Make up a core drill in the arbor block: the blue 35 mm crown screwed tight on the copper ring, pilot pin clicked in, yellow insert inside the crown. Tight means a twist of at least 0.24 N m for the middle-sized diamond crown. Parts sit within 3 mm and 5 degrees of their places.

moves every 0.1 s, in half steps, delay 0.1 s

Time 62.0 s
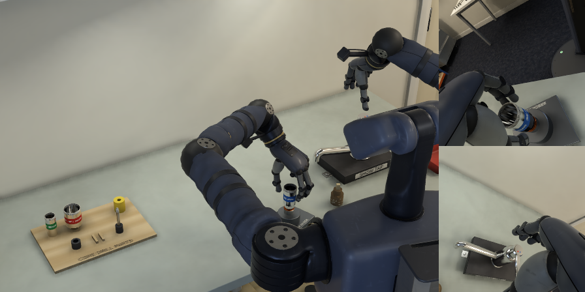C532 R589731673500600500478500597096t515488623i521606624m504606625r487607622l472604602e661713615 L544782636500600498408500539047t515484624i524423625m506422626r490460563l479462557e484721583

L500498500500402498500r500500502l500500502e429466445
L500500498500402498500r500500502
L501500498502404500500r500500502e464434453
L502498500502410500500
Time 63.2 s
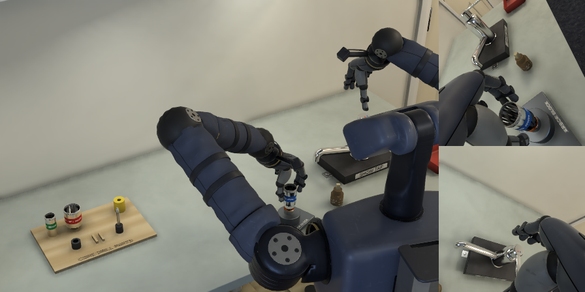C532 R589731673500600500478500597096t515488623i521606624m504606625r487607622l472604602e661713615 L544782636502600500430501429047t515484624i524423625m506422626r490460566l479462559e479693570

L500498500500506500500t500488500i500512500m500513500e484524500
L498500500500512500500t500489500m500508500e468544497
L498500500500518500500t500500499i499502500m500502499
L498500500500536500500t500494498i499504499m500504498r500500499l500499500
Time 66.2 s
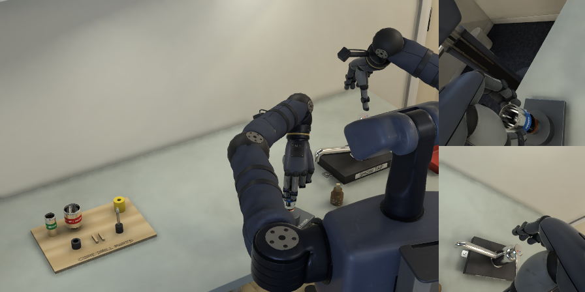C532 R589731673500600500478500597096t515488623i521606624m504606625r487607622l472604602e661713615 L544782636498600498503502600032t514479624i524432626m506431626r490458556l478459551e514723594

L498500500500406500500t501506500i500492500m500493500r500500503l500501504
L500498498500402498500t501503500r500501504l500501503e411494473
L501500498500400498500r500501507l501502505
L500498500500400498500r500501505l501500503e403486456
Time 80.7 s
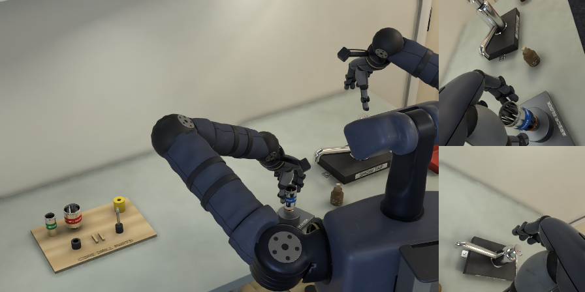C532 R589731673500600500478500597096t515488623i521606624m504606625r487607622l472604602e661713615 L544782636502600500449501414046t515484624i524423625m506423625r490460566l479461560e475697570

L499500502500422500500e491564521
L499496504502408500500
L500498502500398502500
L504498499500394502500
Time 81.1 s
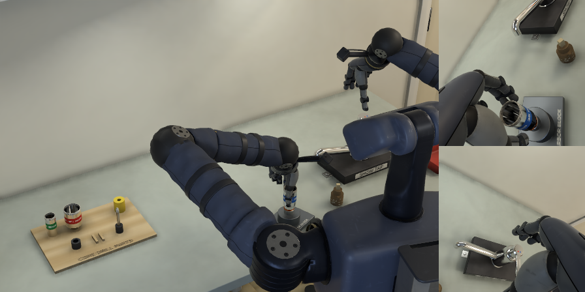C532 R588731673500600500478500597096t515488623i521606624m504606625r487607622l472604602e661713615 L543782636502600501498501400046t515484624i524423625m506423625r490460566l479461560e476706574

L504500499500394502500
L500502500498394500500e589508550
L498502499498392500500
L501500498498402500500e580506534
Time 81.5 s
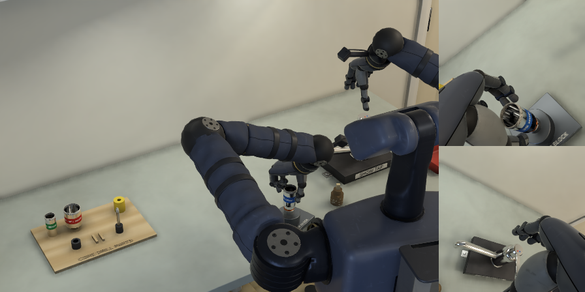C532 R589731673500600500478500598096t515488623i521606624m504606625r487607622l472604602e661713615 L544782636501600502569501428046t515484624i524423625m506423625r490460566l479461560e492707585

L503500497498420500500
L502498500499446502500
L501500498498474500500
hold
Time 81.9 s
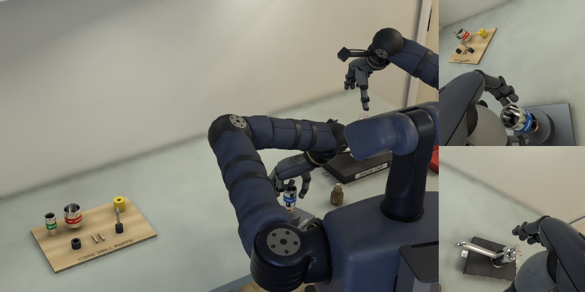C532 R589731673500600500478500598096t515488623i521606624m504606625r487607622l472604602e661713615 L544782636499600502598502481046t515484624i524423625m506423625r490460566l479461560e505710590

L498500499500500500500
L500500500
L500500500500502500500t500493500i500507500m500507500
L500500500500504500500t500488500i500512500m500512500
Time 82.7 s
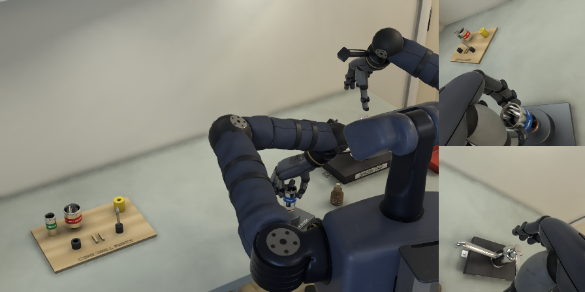C532 R589731673500600500478500597096t515488623i521606624m504606625r487607622l472604602e661713615 L544782636499600502597501475031t515478625i524432626m506432626r490460566l479461560e504709590

L498500500500578500500t501491498i500503499
L498500499500584500500t500491498i500503499m500503499r500500497l501499497
L496498499500578500500t499490498i500504499r500500497e439486468
L496498499500564500500t499489497i500505499m500504499l500500498
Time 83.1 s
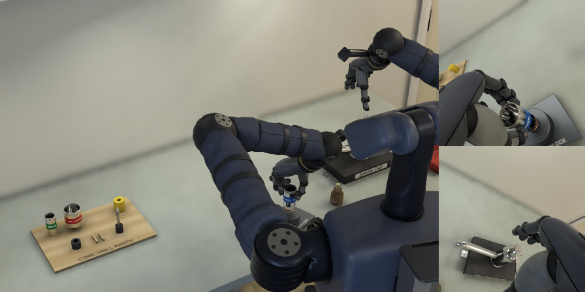C532 R589731673500600500478500598096t515488623i521606624m504606625r487607622l472604602e661713615 L544782636500600502567501426029t517476624i523432625m507432624r490460562l479460556e491705584

L498498500500544500500r500500497l500500498
L498498500502520500500t498487497i499507499m499505499l500500498
Lr500499497l500499498
L498498500500500500500m500505499l500499498
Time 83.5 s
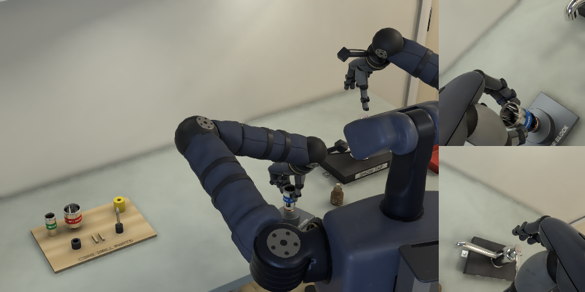C532 R589731673500600500478500597096t515488623i521606624m504606625r487607622l472604602e661713615 L544782636500600502545502411029t517475624i524432625m506432624r490460559l479460553e486705581

Ll500499498
Lr500499499
Lt499481495i499510497m500508497
L498500500500504500500t500473491i498514496m499512495r499499499l500499500
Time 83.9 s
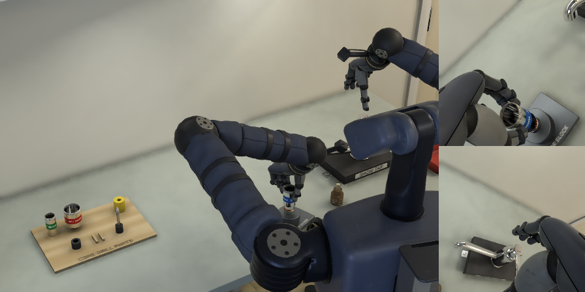C532 R589731673500600500478500597096t515488623i521606624m504606625r487607622l472604602e661713615 L544782636500600502545502411028t517475624i524432625m506433625r490458557l478459551e486705581

L498500500500518500500t500472491r499499499
L498500500500540498500t500471491i498515496m500512496e470496479
L498500500500556498500m500512496
L498500500500562500500t500471490
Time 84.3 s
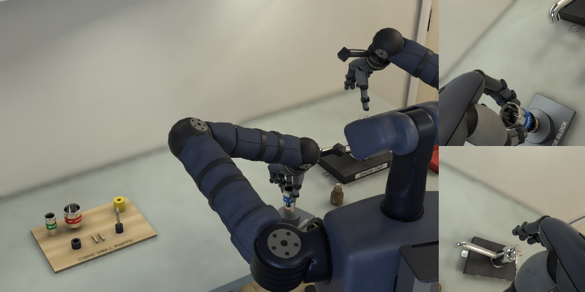C532 R589731673500600500478500597096t515488623i521606624m504606625r487607622l472604602e661713615 L544782636501600501526501403027t516475624i524433625m506433624r490458556l478458551e483705579

L498500500500558500500
L498500500500546500500e470502477
L498500500502532500500
hold
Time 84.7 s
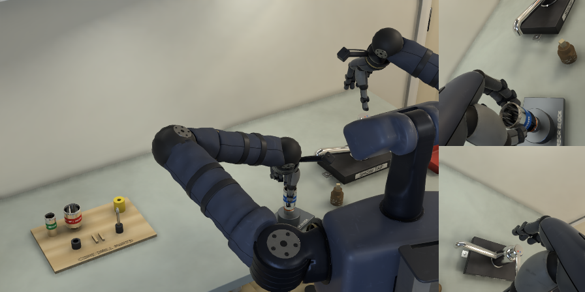C532 R589731673500600500478500597096t515488623i521606624m504606625r487607622l472604602e661713615 L544782636501600502486502401027t516475624i524433625m506433625r490458556l478458551e474706573

L498500500500504498500
hold
hold
L498500500500530500500
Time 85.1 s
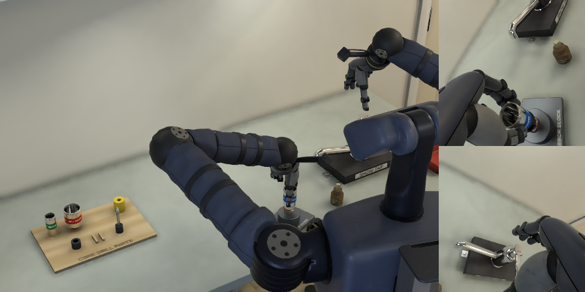C532 R589731673500600500478500597096t515488623i521606624m504606625r487607622l472604602e661713615 L544782636502600501484502401027t516474624i524433625m506433625r490458556l478458551e474706572

L498500500498560500500
L498500500498568500500e486494485
L498500500500562500500
L498500500502556500500t497473490i498516495
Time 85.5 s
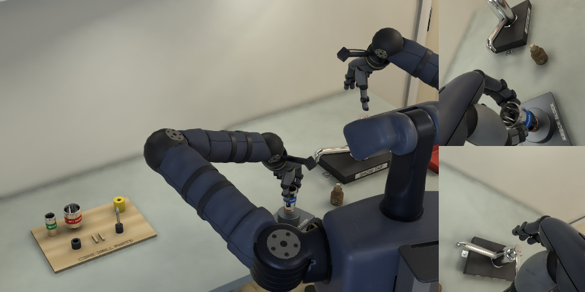C532 R589731673500600500478500597096t515488623i521606624m504606625r487607622l472604602e661713615 L544782637501600500443501418027t520474624i524432625m506434624r490458556l478458551e471706569

L500500498501550498500
L501498498500536498500t493472490
hold
L501500496500506500500t490473490
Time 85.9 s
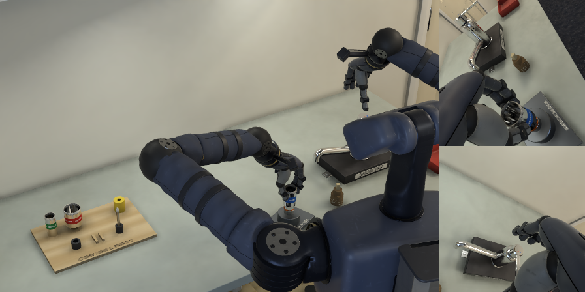C532 R588731673500600500478500597096t515488623i521606624m504606625r487607622l472604602e661713615 L543782637502600500425502434026t522474624i523431626m505435624r490458556l478458551e468712569

hold
Lt488473490
L501500496500510500500
L501500498500526500500
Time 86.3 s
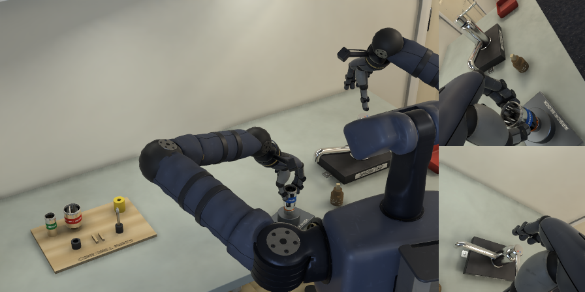C532 R589731673500600500478500597096t515488623i521606624m504606625r487607622l472604602e661713615 L543782637502600500424502436026t521474624i523431626m505435624r490458556l478458551e468712569

L500500498498528500500t487473490
L499500496500518500500
hold
Lt485473490
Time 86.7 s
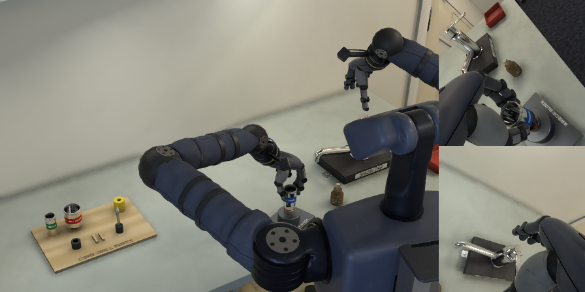C532 R589731673500600500478500597096t515488623i521606624m504606625r487607622l472604602e661713615 L543782637502600500416502445026t515473624i524431626m505434624r490458556l478458551e467716569

L501500496498502500500t492474490
hold
Lt504479493i498519494m501511495
L502498493500500500500t510484496i497519494
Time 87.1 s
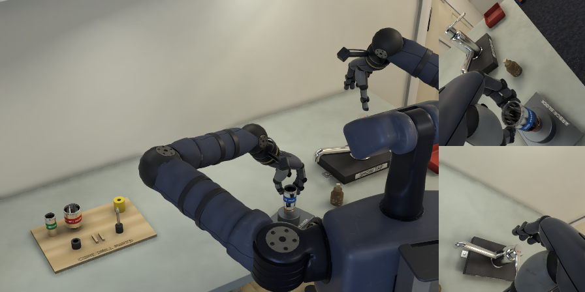C532 R589731673500600500478500598096t515488623i521606624m504606625r487607622l472604602e661713615 L543782637502600500416502446018t502467621i524432625m505436624r490458556l478458551e468716570

L502498493500482500500t512483496e503472497
L502500491498460500500
L502500491499446502500t513482495
L502500491500442500500t514481494m500508497e514460499
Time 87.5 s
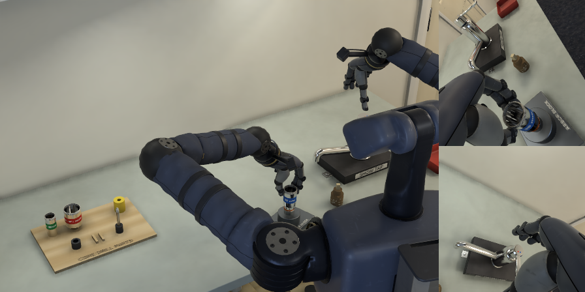C532 R589731673500600500478500597096t515488623i521606624m504606625r487607622l472604602e661713615 L543782637502600500432501426018t504469622i524433625m507438623r490458556l478458551e470707569

L503502495500442500500e509484502
L503502495500444500500t516480494
L504500493500460500500t518481495i497517494
Lt512478493i498517496m499507498
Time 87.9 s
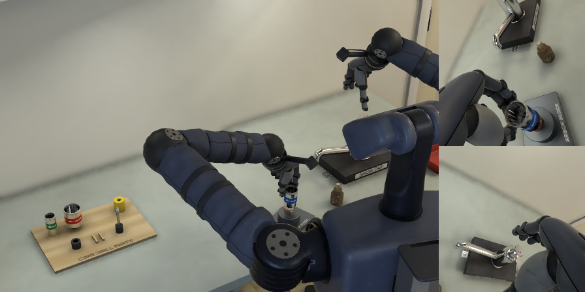C532 R588731673500600500478500597096t515488623i521606624m504606625r487607622l472604602e661713615 L542782637501600501464502407010t506463621i523434625m507443621r490458556l478458551e471705570

L509500494
hold
Lt510483494m500503500r500499499
Lt509490497i499514496m500498502r500500501l501501501
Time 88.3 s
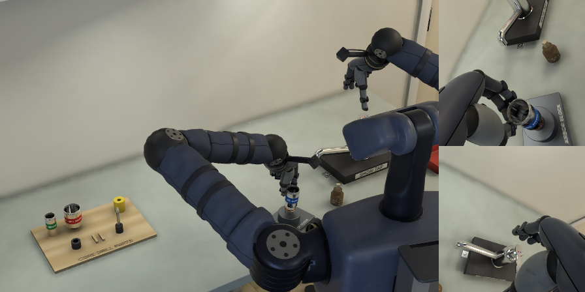C532 R588731673500600500478500597096t515488623i521606624m504606625r487607622l472604602e661713615 L542782637501600501465502406005t507460621i524434626m506448621r490457556l478458551e471705570

Lt507507502i500501499m500486504r500501504l501502503
Lt505521503i500490499m500477504r500502508l500501505
Lt505523503i500488499r500502507l500501504
Lt508521502i500488500m500487501
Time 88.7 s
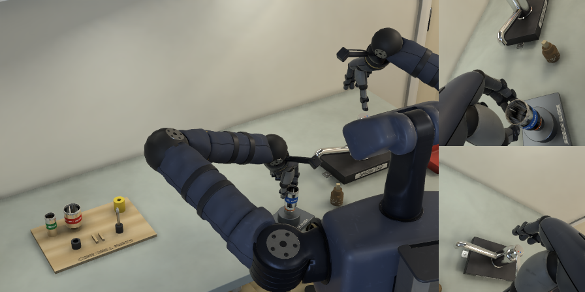C532 R589731673500600500478500598096t515488623i521606624m504606625r487607622l472604602e661713615 L543782636502600501465501406037t511478624i524425625m506427625r490459563l478460556e472706570

Lt505509500i500495500r500500502l500500502
Lt502502500i499500500r500500502
Lt500498500i500501500l500500502
Li500501500
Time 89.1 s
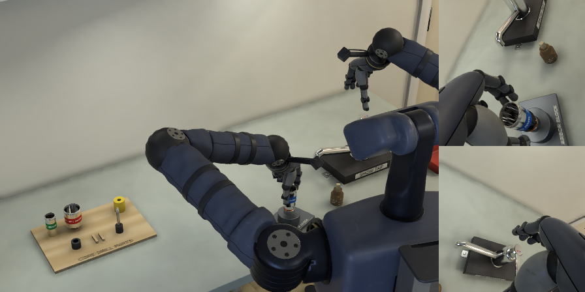C532 R589731673500600500478500598096t515488623i521606624m504606625r487607622l472604602e661713615 L544782636502600501465501406050t515486624i524421625m506421626r490460566l478460558e472705570

hold
Ll501501501
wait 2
Lt500501500i500499500m500499500
L500494500
L500476500
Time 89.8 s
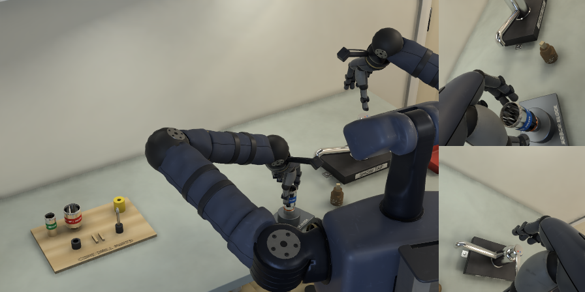C532 R589731673500600500478500597096t515488623i521606624m504606625r487607622l472604602e661713615 L544782636502600501465501406050t515485624i524421625m506421626r490460566l479461560e472705570

L498458499
L487458497500496500500
L468468496500492500500
L436482493500486500500e468492461
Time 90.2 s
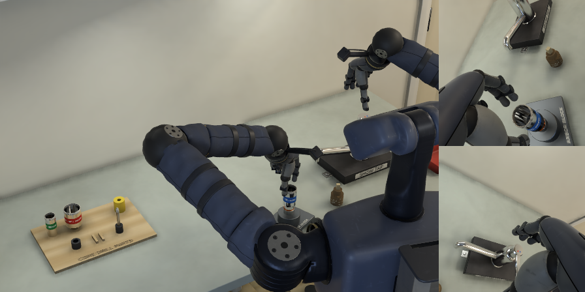C532 R589731673500600500478500597096t515488623i521606624m504606625r487607622l472604602e661713615 L540774636501600501468502405050t515486624i524421625m506421626r490460566l479461560e469702566

L411494491500482500500e456498447
L395502491498478500500e453508444
L390504490498474500500e455512441
L388502490500472500500e458514440
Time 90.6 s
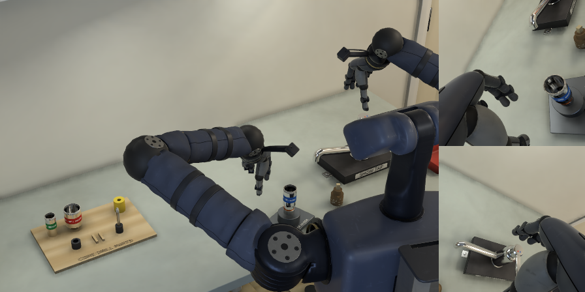C532 R589731673500600500478500597096t515488623i521606624m504606625r487607622l472604602e661713615 L519773634501600501484501401050t515486624i524421625m506421626r490460566l479461560e460703554

L389498492500472500500e462514439
L387500493498472500500e463526441
L387502491499470502500e466536445
L386502489499468502500e473528449
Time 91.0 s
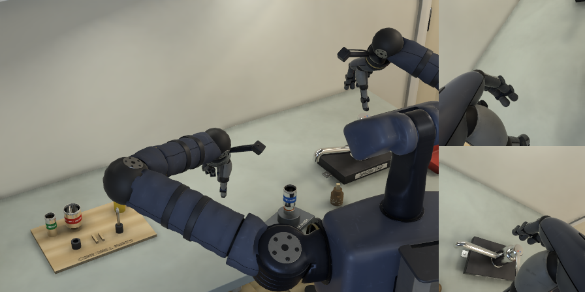C532 R589731673500600500478500597096t515488623i521606624m504606625r487607622l472604602e661713615 L494774632501600501505501400050t515486624i524421625m506421626r490460566l479461560e451708541

L388500490500470502500e481518455
L387500493500470502500
L385502493498470500500
L387502493498472500500
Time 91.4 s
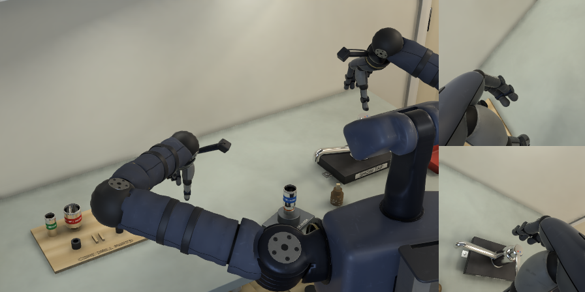C532 R589731673500600500478500597096t515488623i521606624m504606625r487607622l472604602e661713615 L470774630501600500528500404050t515486624i524421625m506421626r490460566l479461560e448713532

L391502492500472502500
L395500491500474502500
L399498490500476500500
L411498491500480500500
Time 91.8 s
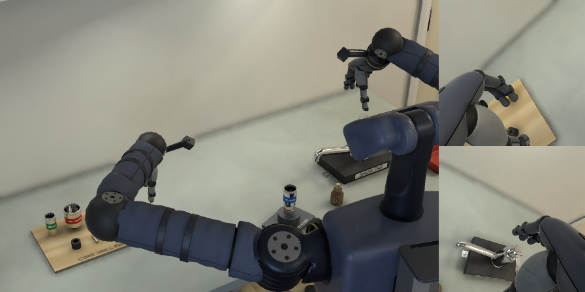C532 R589731673500600500478500597096t515488623i521606624m504606625r487607622l472604602e661713615 L446774629501600500546500411050t515486624i524421625m506421626r490460566l479461560e446716527

L426500492500484502500
L445500495499490502500
L462500497499494502500
L481500498
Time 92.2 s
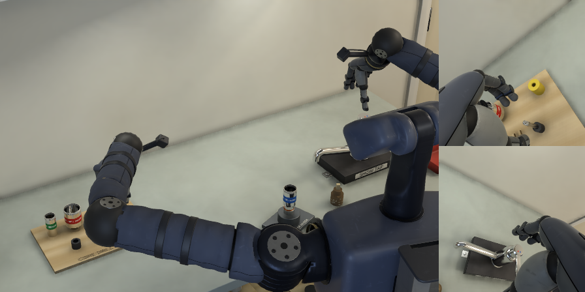C532 R589731673500600500478500597096t515488623i521606624m504606625r487607622l472604602e661713615 L433774627500600500553500415050t515486624i524421625m506421626r490460566l479461560e446717526

hold
hold
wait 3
Lt500503501i499496501m500505498
Lt500511501i497487501m499521487
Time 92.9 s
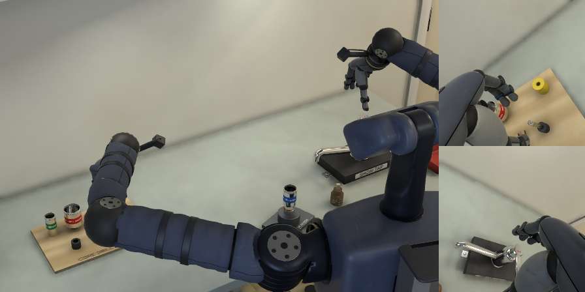C532 R589731673500600500478500597096t515488623i521606624m504606625r487607622l472604602e661713615 L433774627500600500554500416051t515486624i524420626m506421625r490460566l479461560e446717526

L500498500t500519500i495480500m499533468
Lt500521498i494481498m500527461
Lt500516498i494488497m501513469
Lm501501484
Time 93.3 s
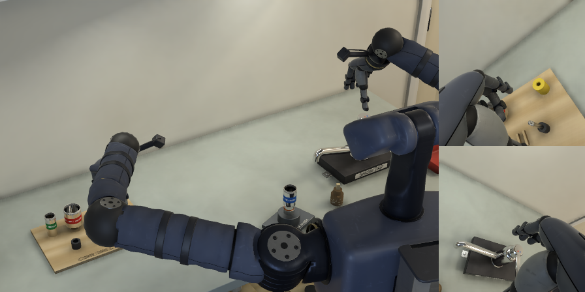C532 R589731673500600500478500597096t515488623i521606624m504606625r487607622l472604602e661713615 L433774627500600500554500416063t515504625i519399626m505454594r490460566l479461560e446717526

Lm501501492
Lm500500495
L500502500t500492502i500504502
L500510498t500484502i500511502
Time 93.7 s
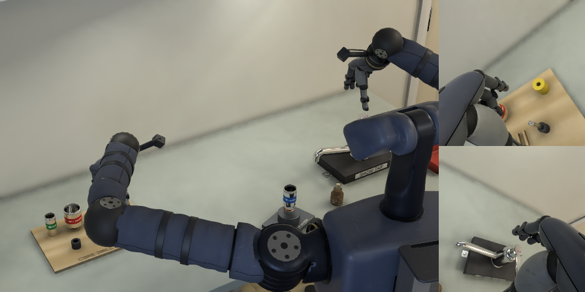C532 R589731673500600500478500597096t515488623i521606624m504606625r487607622l472604602e661713615 L433774627500600500554500416072t515512623i515395624m506456575r490460566l479461560e446717526

L498520499i500512501
L498524499i500513500
L498526500t500496500i500511500
L498526500t500500498i500512500
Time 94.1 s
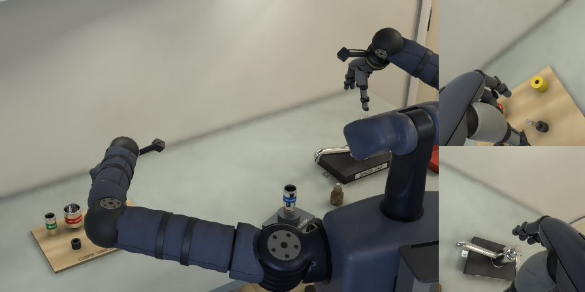C532 R589731673500600500478500597096t515488623i521606624m504606625r487607622l472604602e661713615 L432778627500600500554500416047t515495627i515411625m506456574r490460566l479461560e445719527

L500524500t500499498i500512500
L500522500t500492499i500512500
L498522500t500489500i500512500
L498522500t500489500i500507500
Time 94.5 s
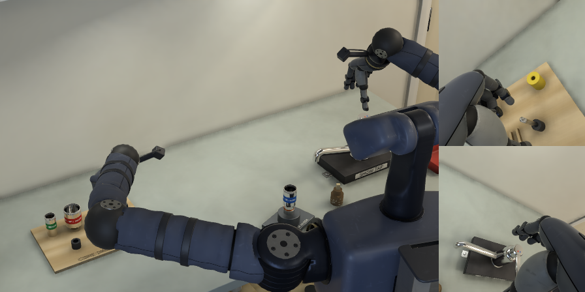C532 R589731673500600500478500597096t515488623i521606624m504606625r487607622l472604602e661713615 L432783627500600500554500416035t515491624i515426626m506456574r490460566l479461560e445720527

L500520500t500489500i500506500
L500512500t500490500i500504500
Lt500490500
Lt500495499i501509498m500500499r500500499l500500499
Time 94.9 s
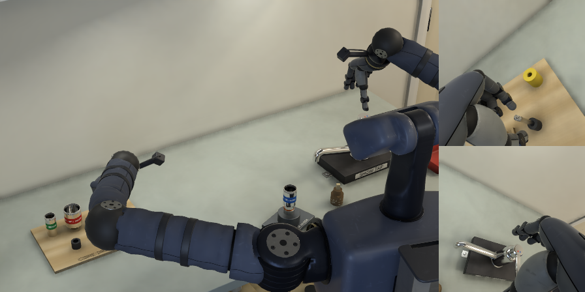C532 R589731673500600500478500597096t515488623i521606624m504606625r487607622l472604602e661713615 L432787627500600500554500416018t515477625i515434626m506456574r490460566l479461560e445721528

Lt500498500i500501500m500500501l501500500
Lt500498499i500503499m500501500
Lt500498500i500501500m500500501l500500501
Lt500496500i500503500
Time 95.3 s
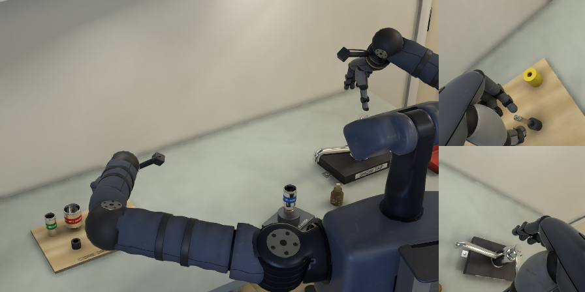C532 R589731673500600500478500597096t515488623i521606624m504606625r487607622l472604602e661713615 L432787627500600500554500416011t515473624i516438625m506457574r490460566l479461559e445721528

Li500502501
Lt500496501i500503501
Lt499496500i500504500
Lt500495500i501506500
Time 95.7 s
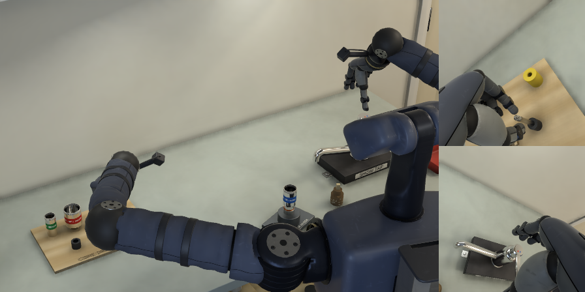C532 R589731673500600500478500597096t515488623i521606624m504606625r487607622l472604602e661713615 L432787627500600500554500416005t515469625i516441626m506456575r490460566l479461560e445721528

Lt500495500i501506500
Lt500495500i501506500
Lt500498499i500504498
Lt501494498i501507497m500500498r500500499l500500498
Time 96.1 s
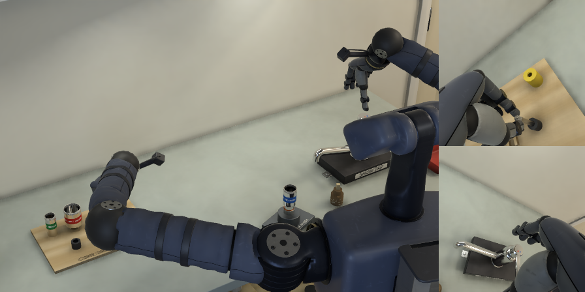C532 R589731673500600500478500597096t515488623i521606624m504606625r487607622l472604602e661713615 L432787627500600500554500416000t515465625i517446626m506456575r490460566l478461560e445721528

Lt501488496i501509496m500500497r500500497l501500497
Li501507497m500500497
Li501506497m500500497r500500497l501499497
Lt501489496i501506497m500500497r500500497
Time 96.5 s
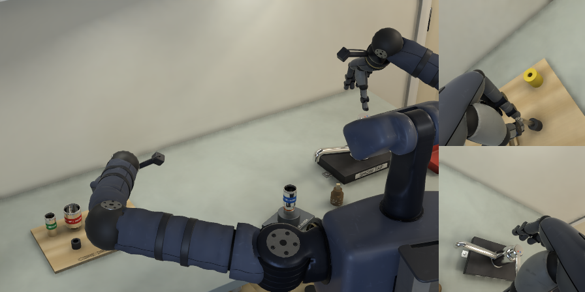C532 R589731673500600500478500597096t515488623i521606624m504606625r487607622l472604602e661713615 L432787627500600500554500416000t515466625i517449625m506456572r490460563l479461557e445721528

Li501506497m500500497l500500498
Li501506497m500500497r500500497l500500498
L502498500
L502484500i501506497m500500497r500499497l500499498
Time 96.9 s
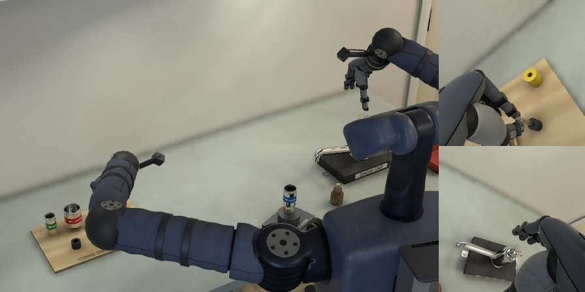C532 R589731673500600500478500597096t515488623i521606624m504606625r487607622l472604602e661713615 L432787627500600500554500416000t515466624i517449625m506456567r490460559l479460554e445721528

L502466500
L510454500t502488497i501505498m500500497l500499498e501484494
L523452501e501482498
L551462506i501505498m500499498r500499499l500499499e503484503
